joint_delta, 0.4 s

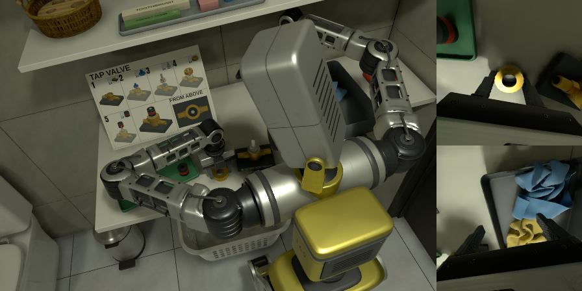R joints 101 27 -90 64 -84 99 -143, 558 -188 160, 0 0 -100, 0 -100 0, 110. L joints 87 51 -97 126 83 -84 76, 345 167 17, 1 0 -100, 0 -100 0, 55. Torso joints 389. Base. Camera -316 257 931, 64 -10 -76, -31 -94 -14

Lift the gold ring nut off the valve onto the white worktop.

L499499499500499500501516 B500500500
